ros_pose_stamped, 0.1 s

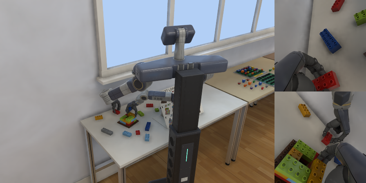R 423 195 849, 0 0 -100, 81 59 0, 58, tips 16 10 124, 24 84 126, 7 84 125, -10 43 56, -22 42 51. L 585 294 801, 0 -1 -100, -63 78 0, 26, tips 15 -25 124, 24 -65 125, 7 -67 125, -10 -40 61, -21 -39 55. Base. Camera -1215 609 1917, 86 -24 -46, -28 -96 -1
right_pose: {position: {x: 0.4232, y: 0.1950, z: 0.8489}, orientation: {x: 0.452, y: 0.892, z: 0.000, w: 0.002}}
right_gripper: {position: 0.0585}
right_thumb: {thumb_x: 0.0159, thumb_y: 0.0103, thumb_z: 0.1244}
right_index: {index_x: 0.0241, index_y: 0.0838, index_z: 0.1257}
right_middle: {middle_x: 0.0066, middle_y: 0.0837, middle_z: 0.1254}
right_ring: {ring_x: -0.0100, ring_y: 0.0431, ring_z: 0.0560}
right_little: {little_x: -0.0220, little_y: 0.0418, little_z: 0.0506}
left_pose: {position: {x: 0.5847, y: 0.2943, z: 0.8015}, orientation: {x: 0.335, y: -0.942, z: 0.002, w: 0.002}}
left_gripper: {position: 0.0259}
left_thumb: {thumb_x: 0.0154, thumb_y: -0.0254, thumb_z: 0.1244}
left_index: {index_x: 0.0240, index_y: -0.0651, index_z: 0.1254}
left_middle: {middle_x: 0.0068, middle_y: -0.0674, middle_z: 0.1249}
left_ring: {ring_x: -0.0096, ring_y: -0.0400, ring_z: 0.0613}
left_little: {little_x: -0.0212, little_y: -0.0394, little_z: 0.0554}
base: {forward: 0.0000, left: 0.0000, turn_left: 0.000}

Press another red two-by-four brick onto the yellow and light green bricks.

right_pose: {position: {x: 0.4227, y: 0.1950, z: 0.8486}, orientation: {x: 0.452, y: 0.892, z: -0.002, w: 0.001}}
right_gripper: {position: 0.0606}
right_thumb: {thumb_x: 0.0159, thumb_y: 0.0087, thumb_z: 0.1244}
right_index: {index_x: 0.0241, index_y: 0.0858, index_z: 0.1257}
right_middle: {middle_x: 0.0065, middle_y: 0.0857, middle_z: 0.1254}
right_ring: {ring_x: -0.0103, ring_y: 0.0425, ring_z: 0.0558}
right_little: {little_x: -0.0214, little_y: 0.0414, little_z: 0.0509}
left_pose: {position: {x: 0.5851, y: 0.2943, z: 0.8014}, orientation: {x: 0.335, y: -0.942, z: 0.002, w: 0.002}}
left_gripper: {position: 0.0114}
left_thumb: {thumb_x: 0.0190, thumb_y: -0.0598, thumb_z: 0.1110}
left_index: {index_x: 0.0217, index_y: -0.0486, index_z: 0.1196}
left_middle: {middle_x: 0.0059, middle_y: -0.0506, middle_z: 0.1180}
left_ring: {ring_x: -0.0096, ring_y: -0.0400, ring_z: 0.0588}
left_little: {little_x: -0.0206, little_y: -0.0399, little_z: 0.0540}
base: {forward: -0.0001, left: -0.0002, turn_left: 0.000}
